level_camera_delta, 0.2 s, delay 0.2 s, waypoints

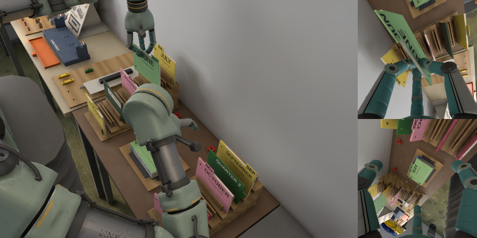R 7 601 479, 18 90 39, -83 35 -43, 137, tips 0 -77 146, 66 38 147, -66 38 147. L -89 567 834, 6 100 -1, -76 4 -65, 0, tips 0 12 146, 5 -4 145, -5 -4 145. Base. Camera 870, 4 73 68, 100 -5 0

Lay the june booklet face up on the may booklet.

R443489585533451473501t500499500i500500500m499500500 L510511415463450504527t500476485i472517474m528517474 B500500500
